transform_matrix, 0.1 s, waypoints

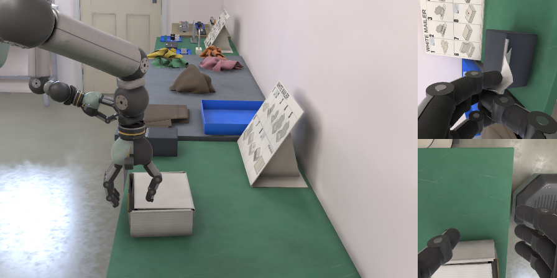R 487 -279 197, 0 0 -100, -100 -6 0, 59, tips 0 -39 145, 23 38 146, 0 38 146, -23 38 147. L 392 501 144, 94 -1 -35, -35 0 -94, 0, tips 0 2 141, 23 5 141, 0 -8 148, -23 9 140. Base. Camera 567 -1405 758, 8 93 -35, 100 -7 4
right matrix: 0.062 -0.998 0.001 0.487 -0.998 -0.062 -0.004 -0.279 0.004 -0.001 -1.000 0.197; gripper: 0.059; thumb: 0.000 -0.039 0.145; index: 0.023 0.038 0.146; middle: 0.000 0.038 0.146; ring: -0.023 0.038 0.147
left matrix: -0.007 -0.349 0.937 0.392 -1.000 0.001 -0.007 0.501 0.002 -0.937 -0.349 0.144; gripper: 0.000; thumb: 0.000 0.002 0.141; index: 0.023 0.005 0.141; middle: 0.000 -0.008 0.148; ring: -0.023 0.009 0.140
base: 0.000 0.000 0.000

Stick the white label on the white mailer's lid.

right matrix: 0.062 -0.998 0.001 0.487 -0.998 -0.062 -0.003 -0.279 0.003 -0.001 -1.000 0.198; gripper: 0.060; thumb: 0.000 -0.040 0.145; ring: -0.023 0.037 0.146
left matrix: -0.007 -0.357 0.934 0.382 -1.000 0.006 -0.005 0.499 -0.004 -0.934 -0.357 0.178; thumb: 0.000 -0.010 0.134; index: 0.023 0.006 0.141; middle: 0.000 0.017 0.135; ring: -0.023 0.010 0.140
